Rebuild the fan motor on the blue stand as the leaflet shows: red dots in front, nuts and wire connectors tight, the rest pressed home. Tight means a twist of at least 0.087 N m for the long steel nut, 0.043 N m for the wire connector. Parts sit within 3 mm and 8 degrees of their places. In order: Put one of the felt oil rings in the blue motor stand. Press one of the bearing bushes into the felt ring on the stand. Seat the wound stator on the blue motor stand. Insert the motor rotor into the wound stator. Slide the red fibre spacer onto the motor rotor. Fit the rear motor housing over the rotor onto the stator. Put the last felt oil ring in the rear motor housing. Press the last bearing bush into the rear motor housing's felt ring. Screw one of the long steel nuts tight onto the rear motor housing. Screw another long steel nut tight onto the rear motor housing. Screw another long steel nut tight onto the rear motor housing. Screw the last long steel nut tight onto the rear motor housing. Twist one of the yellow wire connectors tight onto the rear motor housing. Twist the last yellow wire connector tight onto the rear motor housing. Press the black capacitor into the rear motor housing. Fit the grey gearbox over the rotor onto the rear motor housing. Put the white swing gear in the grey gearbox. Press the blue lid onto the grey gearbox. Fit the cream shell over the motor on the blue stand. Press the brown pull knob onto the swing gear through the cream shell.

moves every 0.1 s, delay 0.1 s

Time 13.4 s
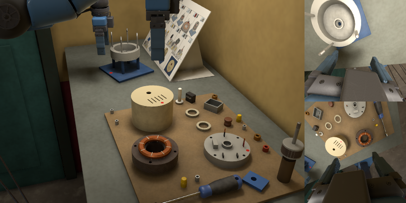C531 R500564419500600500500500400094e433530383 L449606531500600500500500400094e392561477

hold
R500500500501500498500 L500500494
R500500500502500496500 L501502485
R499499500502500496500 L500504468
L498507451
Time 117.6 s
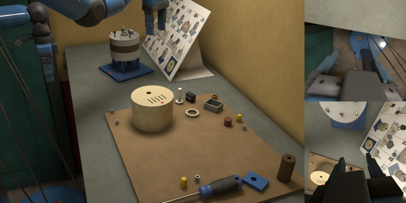C531 R501587521500600500566500576060e453551461 L399625514500600500528500404094e321562496

R525514465500536500500
R523515465500536500500
R521516464500535500500
R520516463500535500500
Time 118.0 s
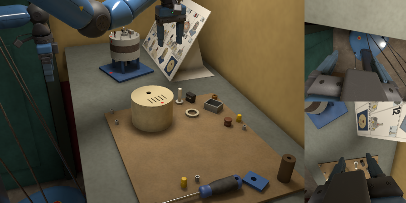C531 R513594506500600501596500530060e457555452 L399625514500600500528500404094e321562496

R518517462500535500500
R515519461499535500500
R513519461499535500500
R511520460500535500500
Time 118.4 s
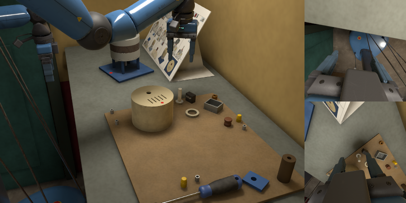C531 R521602489500600500597500476060e458560442 L399625514500600500528500404094e321562496

R510523460500535500500
R508524459500535500500
R506525458500535500500
R503528462500533500500
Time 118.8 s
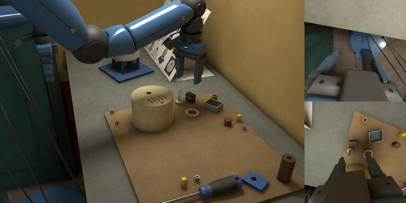C531 R526612471500600501571501429060e457566433 L399625514500600500528500404094e321562496

R501529469499528500500
R500525482499516500500
R501520494
R500511500
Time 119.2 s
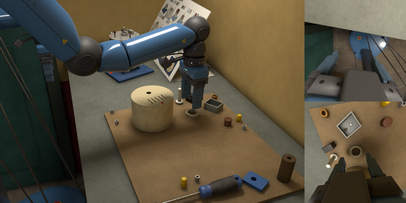C531 R527624458500600500537501407060e454570426 L399625514500600500528500404094e321562496

R500503501
hold
hold
R503506500
